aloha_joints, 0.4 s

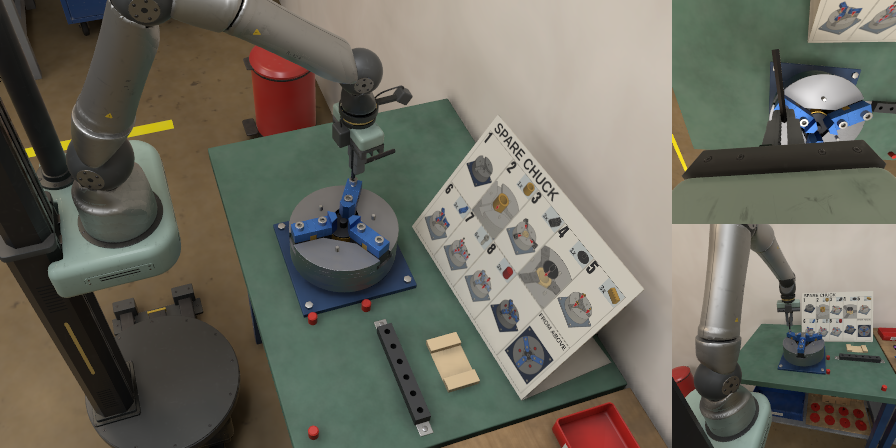R joints 25 18 15 109 -5 53 -18, 494 -105 177, 2 0 -100, 16 -99 0, 8. Torso joints 541. Base. Camera 155 -967 1140, 21 59 -78, 95 -31 1
[0.441, 0.312, 0.254, 1.899, -0.094, 0.927, -0.306, 0.07, 0.541, 0.000, 0.000, 0.000]

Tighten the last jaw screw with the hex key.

[0.431, 0.322, 0.247, 1.907, -0.108, 0.904, -0.287, 0.00, 0.541, 0.000, 0.000, 0.000]
